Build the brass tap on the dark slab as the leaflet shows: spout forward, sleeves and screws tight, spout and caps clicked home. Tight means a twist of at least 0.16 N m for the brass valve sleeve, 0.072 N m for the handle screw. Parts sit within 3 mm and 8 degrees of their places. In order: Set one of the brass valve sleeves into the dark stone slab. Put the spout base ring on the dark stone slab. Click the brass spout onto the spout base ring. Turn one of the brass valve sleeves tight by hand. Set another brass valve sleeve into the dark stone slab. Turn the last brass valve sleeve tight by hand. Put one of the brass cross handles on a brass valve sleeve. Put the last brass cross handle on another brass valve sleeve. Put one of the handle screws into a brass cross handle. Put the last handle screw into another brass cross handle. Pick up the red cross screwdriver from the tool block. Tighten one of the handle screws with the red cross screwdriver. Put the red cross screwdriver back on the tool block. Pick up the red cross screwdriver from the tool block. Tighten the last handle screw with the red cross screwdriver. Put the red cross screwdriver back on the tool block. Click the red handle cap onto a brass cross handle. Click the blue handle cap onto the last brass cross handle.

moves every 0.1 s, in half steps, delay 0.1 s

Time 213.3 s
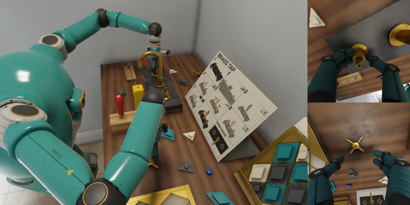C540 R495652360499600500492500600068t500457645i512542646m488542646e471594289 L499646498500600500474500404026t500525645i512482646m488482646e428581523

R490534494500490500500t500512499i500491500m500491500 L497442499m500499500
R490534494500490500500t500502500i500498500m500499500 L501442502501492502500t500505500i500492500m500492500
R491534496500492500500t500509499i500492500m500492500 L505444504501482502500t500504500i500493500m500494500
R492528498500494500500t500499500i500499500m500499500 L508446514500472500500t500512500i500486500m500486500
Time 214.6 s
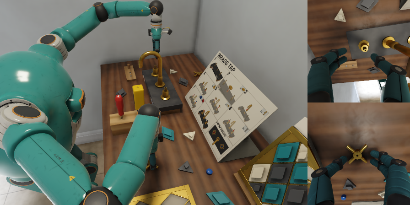C540 R492662358499600500483500599055t500463645i512536646m488536646e469599287 L501624504500600500503500400057t500538645i512463646m488464646e429573521

R497518499t500502500i500499500m500499500
R497516499t500506500i500495500m500495500
R500514500t500499500i500499500m500499500
R500512500
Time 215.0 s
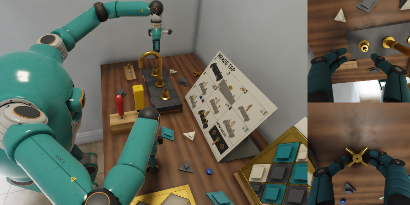C540 R492666358499600500483500599047t500468645i512532646m488532647e469600287 L501624504500600500503500400057t500538645i512463646m488464646e429573521

R499508498
hold
hold
Rt500504500i500496500m500496500
Rm500495500
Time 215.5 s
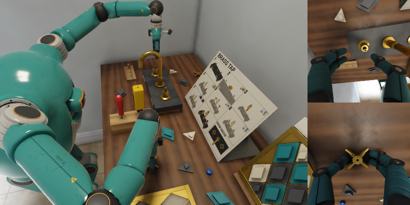C540 R492667358499600500483500598048t500467645i512532646m488532647e469601287 L501624504500600500503500400057t500538645i512463646m488464646e429573521

Rt500504500i500495500m500495500
Rt500504500i500495500m500495500
Rt500504500i500496500m500495500
Rt500504500i500496500m500495500
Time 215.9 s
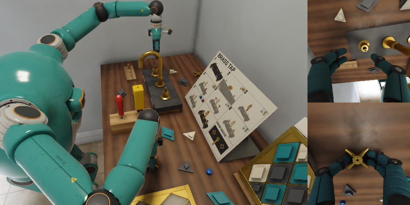C540 R492667358499600500483500599037t500472645i512526646m488526647e469601287 L501624504500600500503500400057t500538645i512463646m488464646e429573521

Rt500504500i500496500m500495500
Rt500504500i500496500m500495500
Rt500504500i500496500m500495500
Rt500502500i500499500m500498500
Rt500508498i500494498m500494498
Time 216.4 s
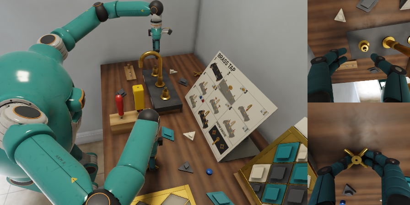C540 R492667358499600500483500598030t500475646i512523647m488522647e469601287 L501624504500600500503500400057t500538645i512463646m488464646e429573521

Rt500514495i500490497m500490496
Rt500516494i500488496m500488496
Rt500516494i500487496m500487496
hold
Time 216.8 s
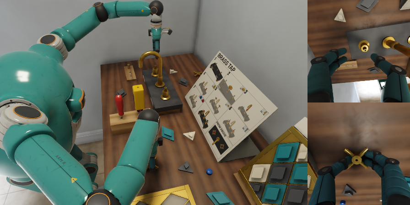C540 R492667358499600500483500599027t500477645i512522646m488520646e469601287 L501624504500600500503500400057t500538645i512463646m488464646e429573521

Rt500515495
hold
R501498502
R501490502
R501480502
R503476501
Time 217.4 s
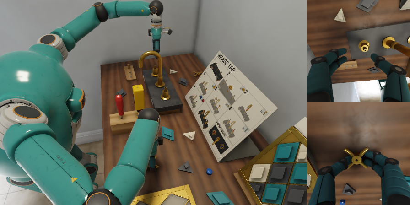C540 R492665358499600500483500599027t500477645i512522646m488520646e469600287 L501624504500600500503500400057t500538645i512463646m488464646e429573521

R504474502
R503474505
R502478503
R499486503
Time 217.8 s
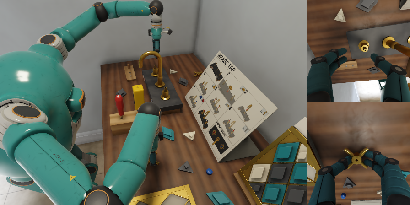C540 R492660359499600500483500599027t500477645i512522646m488520646e470598288 L501624504500600500503500400057t500538645i512463646m488464646e429573521

hold
hold
hold
R510490508500496500500
R519478517500494500500
